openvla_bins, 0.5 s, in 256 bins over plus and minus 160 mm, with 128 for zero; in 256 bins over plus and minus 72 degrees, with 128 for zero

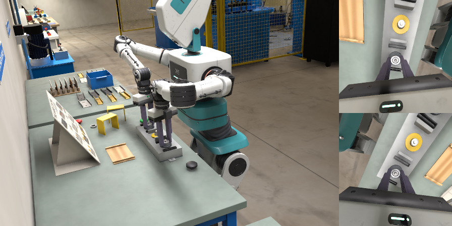R -105 54 1756, 8 93 37, -72 31 -62, 32. L -18 126 1557, 8 92 38, 77 -29 57, 32. Base. Camera 1606, -8 -93 -37

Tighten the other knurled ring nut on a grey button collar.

128 128 128 137 226 167 43 128 128 128 135 220 165 43 128 128 128
